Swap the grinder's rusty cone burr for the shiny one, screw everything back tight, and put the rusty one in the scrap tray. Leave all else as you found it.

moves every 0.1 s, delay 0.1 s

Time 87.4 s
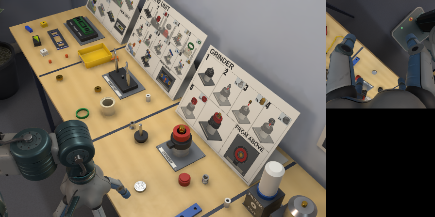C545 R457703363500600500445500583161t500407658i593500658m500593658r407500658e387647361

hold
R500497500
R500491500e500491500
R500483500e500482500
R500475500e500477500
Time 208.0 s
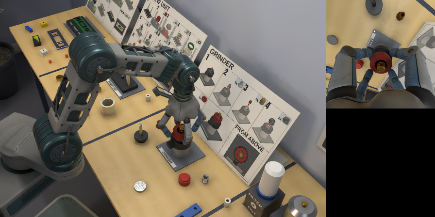C545 R515732455500600500593500537070t500456657i545500657m500545657r455500657e458634426

R500500500499440500500
R500500501499440500500
R500500501500440500500
R500500500500440500500
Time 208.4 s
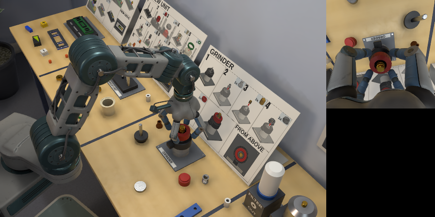C545 R515732456500600500530500595070t500456657i545500657m500545657r455500657e458635425

R500500500500440500500
R500500500500440500500e500503497
R500499500500440500500
R500499500500440499500
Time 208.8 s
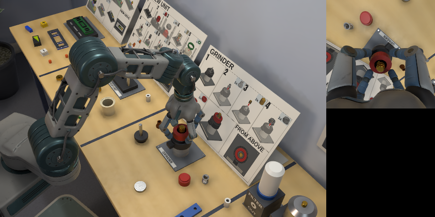C545 R516732456500600500445500584070t500456657i545500657m500545657r455500657e458636424

R500500501500440499500
R500500500499443500500t500505500i495500500m500495500r505500500e499504498
R500500499499463500500t500511500i489500500m500489500r511500500
R500500500500484500500t500511500i489500500m500489500r511500500
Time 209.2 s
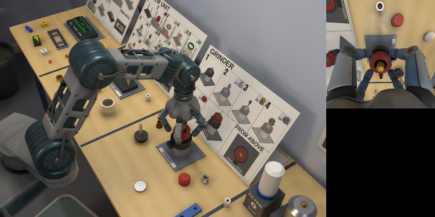C545 R516732456500600500401500516065t500459657i542500657m500542657r458500657e458637424

Rt500501500i499500500m500499500r501500500
Rt500503499i494500498m500493498r507500498
Rt500510496i485500494m500484494r516500494
Rt500516494i477500491m500476491r524500491
hold
R500499500500513500500t500514495
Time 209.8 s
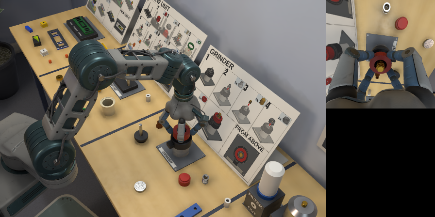C545 R516732456500600500400500510053t500465657i535500657m500536657r464500657e458637424

R500499500500536500500m500478491
R500499500500553500500
R500499500500559499500
R500500500500560499500
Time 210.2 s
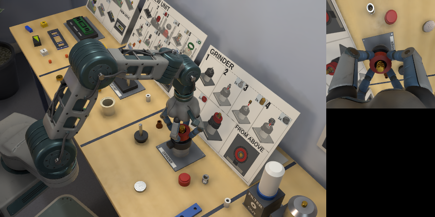C545 R516732456500600500414500551052t500465657i535500657m500536657r464500657e458636424

R500500500500561500500
R500500500500561501500e500500500
R500500500500560500500
R500499500500560500500
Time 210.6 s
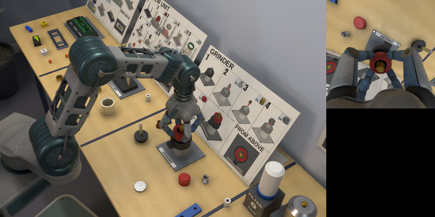C545 R516732456500600500486500599052t500465657i535500657m500536657r464500657e458635425

R500500500500560500500
R500500500500560500500
R500499500500560500500e500499500
R500499500500560500500
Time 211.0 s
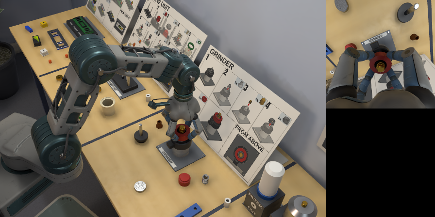C545 R515732456500600500567500574052t500465657i535500657m500536657r464500657e458634426

R500499500501560500500
R500499500500560500500
R500499500500560500500
R500500500500560500500
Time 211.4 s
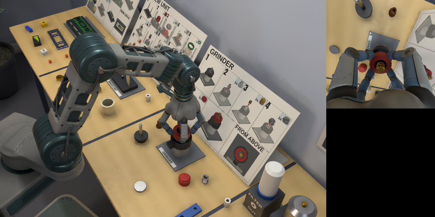C545 R515732456500600500600500496052t500465657i535500657m500536657r464500657e458634427

R500500500500560500500e499499501
R500499500500560500500
R500499499500560499500
R500499500500560499500
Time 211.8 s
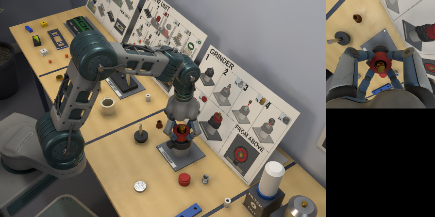C545 R516732456500600500561500420052t500465657i535500657m500536657r464500657e458633428

R500499499500560500500
R500500499501559500500
R499500500500560500500e499498501
R499499500500548500500t500507497i489499496m500489496r511499496
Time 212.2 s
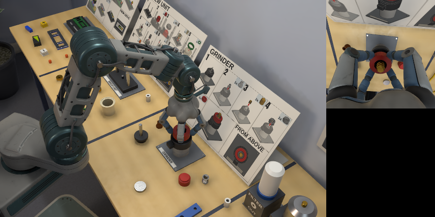C545 R516732456500600500478500402052t500465657i535500657m500536657r464500657e458632430

R500499500500526500500t500499500i499500500m500499500r499500500
R500499500500509500500t500498500i502500500m500502500r498500500
R500499500500503500500t500496500i504500500m500504500r496500500
R500500500500489500500t500494500i507500500m500506500r494500500
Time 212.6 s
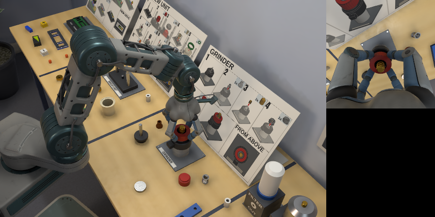C545 R516732456500600500437500423056t500463657i537500657m500537657r462500657e458632430

R499500500500465500500t500494500m500506500r494500500
R499500500500447500500
R500500500500440500500
R500500500500439500500t500499500
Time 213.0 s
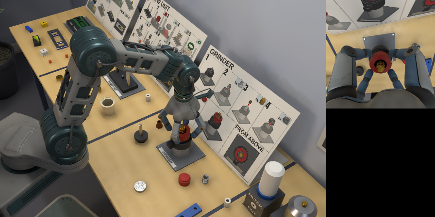C545 R516732456500600500474500403068t500456657i543500657m500543657r456500657e458632429

R500500500500440500500t500500501e500504494
R500500500500440500500
R500500500500440500500
R500500501500440500500
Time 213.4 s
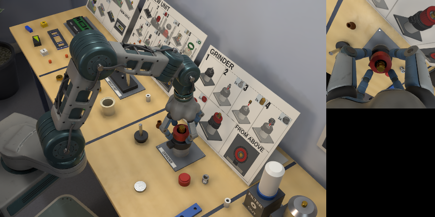C545 R515732456500600500559500419070t500456657i544500657m500544657r455500657e458633428

R500500500500440500500i501500501
R500500499500440500500
R500500500500440500500
R500500501500439500500e500504495
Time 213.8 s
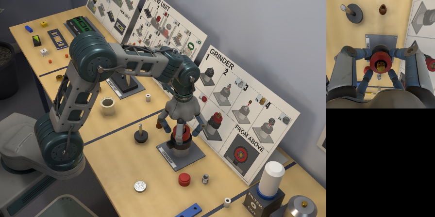C545 R515732455500600500600500494070t500456658i545500658m500544657r455500657e458634427

R500500500500440500500
R500499499500440500500
R500500501500440500500
R500500501499440500500
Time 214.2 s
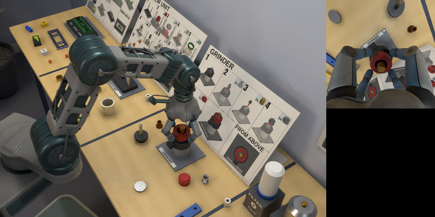C545 R516732455500600500568500573070t500456658i545500658m500544657r455500657e458635425

R500500500499440500500
R500500500500440500500
R500500500500440500500e499504496
R500500500500440500500
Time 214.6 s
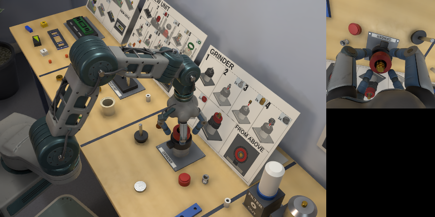C545 R516732456500600500486500599070t500456658i545500658m500544657r455500657e458635425

R499500500500440500500
R500500500500440499500
R500500500500440499500
R500499500500452500500t500512500i487500500m500489501r511500501
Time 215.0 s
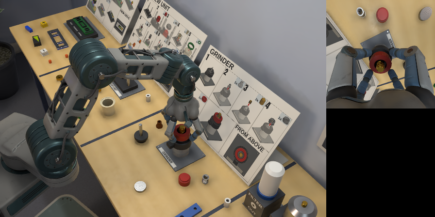C545 R516732456500600500415500552070t500456658i545500658m500544657r455500657e458637424

R500500500500474500500
R500500500500491500500t500511500i488500500m500488500r512500500
Rt500502499i498500499m500498499r502500499
Rt500508497i489500496m500489496r510500496
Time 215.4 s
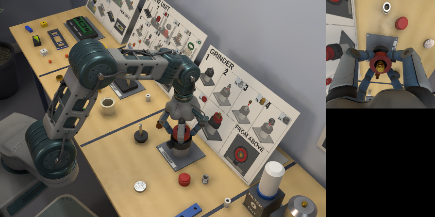C545 R516732456500600500400500509054t500464659i536500659m500537659r463500659e458637424

Rt500514494i480500491m500480492r519500492
Rt500518492i473500488m500474489r526500489
R500499500500504500500t500518493i474500489
R500499500500524500500
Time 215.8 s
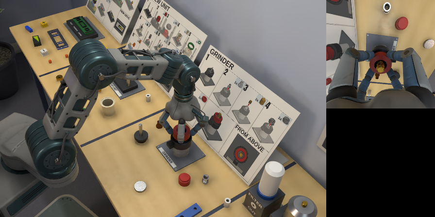C545 R516732456500600500400500509052t500465657i535500658m500536658r464500657e458637424

R500499500500547500500e500500500
R500499500500558500500
R500499500500560500500
R500499501500560500500
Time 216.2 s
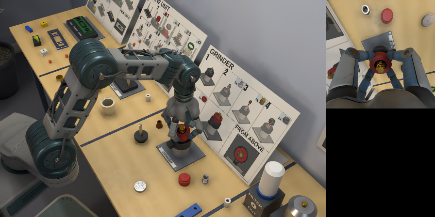C545 R516732456500600500421500561052t500465657i535500658m500536657r464500657e458637424

R500499501500560500500
R500499501500560500500e500500500
R500499501500560500500
R500499500500560500500
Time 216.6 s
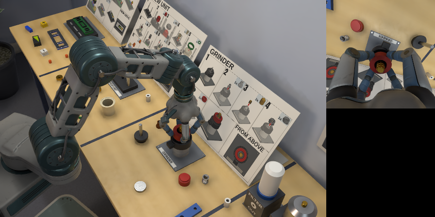C545 R516732456500600500496500600052t500465657i535500658m500536657r464500657e458636425

R500499500500560500500
R501499500500560500500
R501499500500560500500
R500499500500560500500e500500501
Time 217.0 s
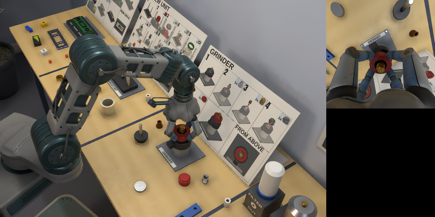C545 R515732456500600500574500567052t500465657i535500658m500536657r464500657e458635426

R500499500500560500500
R500499500500560500500
R500499500500560500500
R500499499500560500500
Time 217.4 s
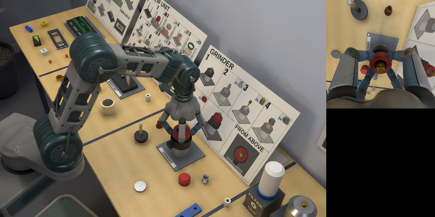C545 R515732456500600500599500485052t500465657i535500658m500536657r464500657e458634427

R500499499500560500500
R500499499500560500500e500499500
R500499499500560500500
R500499499500560500500
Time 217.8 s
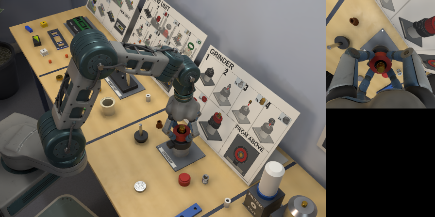C545 R516733456500600500552500414052t500465657i535500658m500536657r464500657e458633428

R500499500500560500500
R500499500500560499500
R499499500500556499500t500513496i480500493m500480493r519500493
R499499500500537500500t500504499i493500498m500493498r507500498
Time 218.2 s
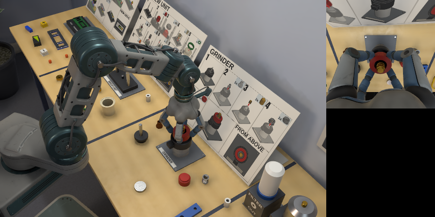C545 R516733456500600500467500406052t500465657i535500658m500536657r464500657e458632430

R500499500500516500500t500499500i501500500m500501500r499500500
R500500500500506500500t500497500i503500500m500503500r497500500e501501497
R500500500500499500500t500496500i505500500m500505500r495500500
R500500499500478500500t500492500i509500500m500508500r492500500
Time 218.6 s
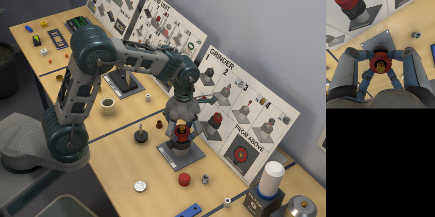C545 R516733456500600500436500423056t500463657i537500658m500538658r462500658e458632431

R499500500500456500500t500494500i507500500m500506500r494500500
R499500500500445500500i504500500r497500500
R500500500500443500500
R500500500500443500500
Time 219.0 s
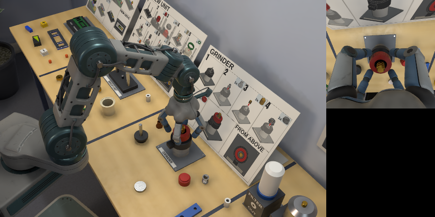C545 R515733456500600500483500401070t500456657i545500658m500545658r455500658e458632429

R500499500500443500500e500504495
R500499500500443500500
R500500500500443500500
R500500500500443500500
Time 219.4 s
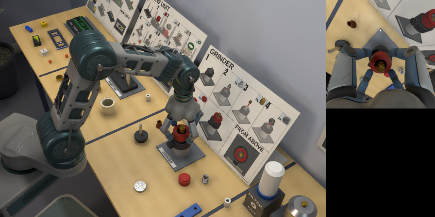C545 R516732456500600500562500421071t500456657i545500658m500545658r455500658e458633428

R500500500499443500500
R500500500499444500500
R500500501500443500500
R500500500500443500500e501504495
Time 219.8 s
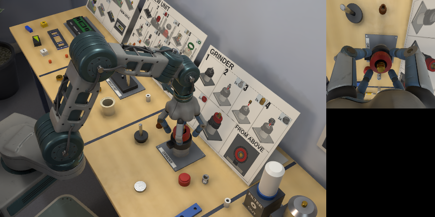C545 R516732456500600500600500493071t500456657i545500658m500545658r455500658e458634427

R500500500500443500500
R499500500500443500500
R500500501500443500500
R500500500499443500500
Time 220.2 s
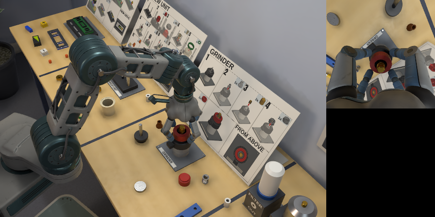C545 R515732456500600500572499570071t500456657i545500658m500545658r455500658e458635425

R500500499499443500500
R500500500500443500500
R500500500500444500500e499504496
R500500500500444500500
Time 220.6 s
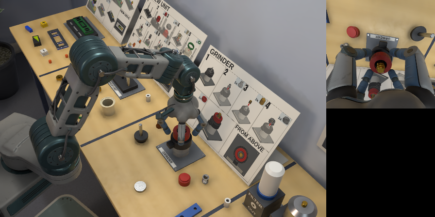C545 R516733456500600500496500600071t500456657i545500658m500545658r455500658e458635425

R499500500500443500500
R500500501500443500500
R500500500500447499500t500506500i493500500m500493500r506500500
R500500499500465499500t500512500i487500500m500487500r512500500
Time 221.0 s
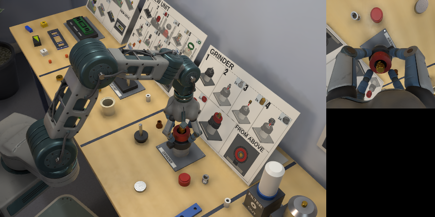C545 R516733456500600500424500565071t500456657i545500658m500545658r455500658e458637424

R500500500500484500500t500512500i487500500m500487500r512500500
Rt500503500i494500499m500495499r505500499
Rt500507497i488500495m500487495r513500495
Rt500513494i478500490m500478490r522500491
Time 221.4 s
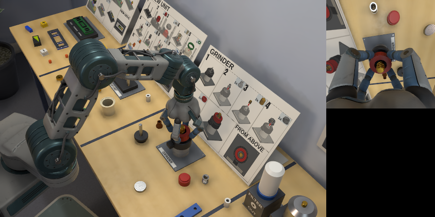C545 R516732456500600500407500536054t500464658i536500659m500537659r463500658e458637424

Rt500516493i475500489m500475489r525500489
R500499500r524500490
R500499500500512500500t500521491i467500484m500467484r533500484
R500499500500533500500t500523490i465500482m500465482r535500482
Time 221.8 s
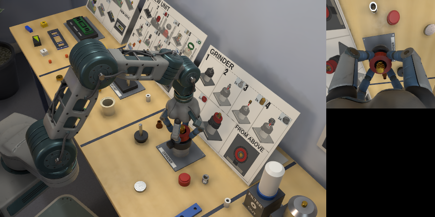C545 R516733456500600500407500536052t500465657i535500657m500536657r464500657e458637424

R500499500500548500500i464500481m500464481r536500482e499500499
R500499500500553500500
R500499500500554500500
R500499501499555500500
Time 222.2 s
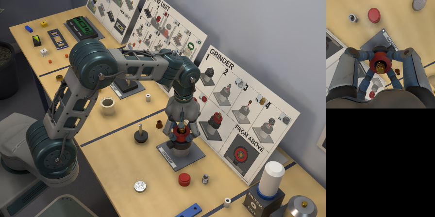C545 R516733456500600501444500583051t500465656i535500657m500535657r464500657e458637424

R500499501499554500500
R500499500500554500500
R500499500500554500500
R500499500500554500500e500500500
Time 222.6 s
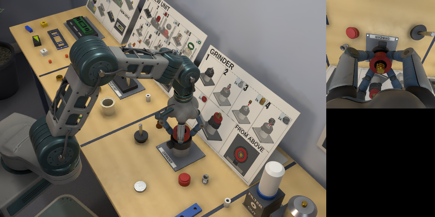C545 R515733456500600500519500598051t500465656i535500657m500535657r464500657e458635425

R500499500500554500500
R500499500500554500500
R500499500500554500500
R500499500500554500500
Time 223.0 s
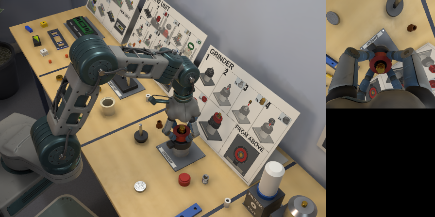C545 R515733456500600500584500555051t500465656i535500657m500535657r464500657e458635426

R500499500500554500500
R500499500500553500500e500500500
R500499500501546500500
R500499500501533500500
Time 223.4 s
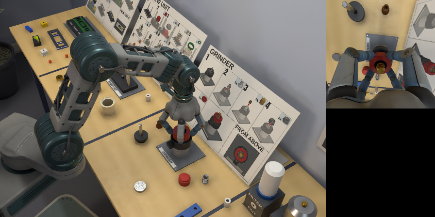C545 R515733456500600499598500480051t500465656i535500657m500535657r464500657e459634427

R500499500500523500500
R500499500500519500500
R500499500500519500500
R500498500500519500500
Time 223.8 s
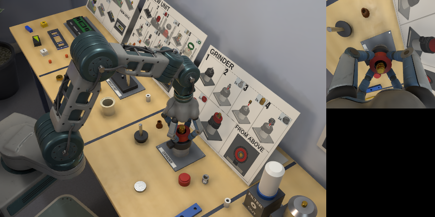C545 R516733456500600500582500443051t500465656i535500657m500535657r464500657e459634427

R500498500500519500500
R500499500501519500500
R499498500501519500500
R499498500500519500500
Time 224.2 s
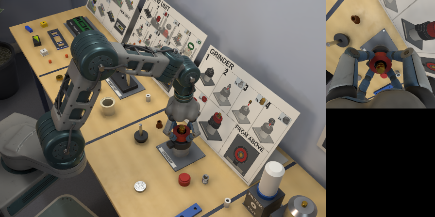C545 R516733456500600500563500422051t500465656i535500657m500535657r464500657e459633428

R499499500500520500500
R499499499500520500500
R499498499500518500500
R500500500500499500500
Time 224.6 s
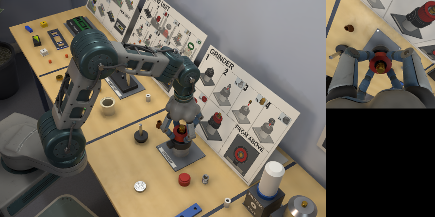C545 R516733456500600500540500409051t500465656i535500657m500535657r464500657e459633429

hold
hold
hold
hold
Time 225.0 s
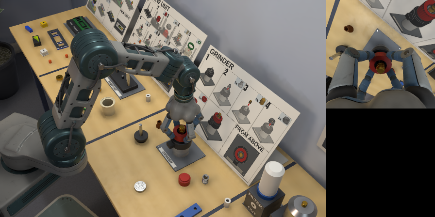C545 R516733456500600500541500409051t500465656i535500657m500535657r464500657e459633429

R500500500500502500500t500520492i468499484m499467484r533499484
R500500500500503500500t500509497i485500494m500484494r516500494
R500500500500503500500t500499500i501500500m500501500r499500500
R500498500500503500500t500498500i503500500m500503500r498500500
